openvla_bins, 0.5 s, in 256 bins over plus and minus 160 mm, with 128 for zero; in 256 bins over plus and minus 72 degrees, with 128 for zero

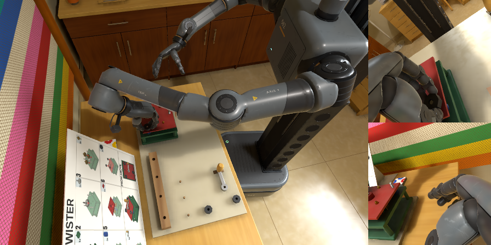R -66 -218 994, 11 99 7, -99 12 -7, 96, tips 17 -13 122, 29 106 123, 6 107 125, -18 107 121. L -138 13 838, -2 54 84, -92 33 -23, 18, tips 18 -29 123, 25 -65 124, 6 -62 125, -14 -43 56. Base. Camera 827, 2 -55 -84

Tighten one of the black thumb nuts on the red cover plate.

128 128 128 128 128 128 255 128 128 128 128 128 128 128 128 128 128 128 128 128 128 129 128 129 129 10 128 135 131 128 125 129 128 124 130 128 128 128 128 128 128
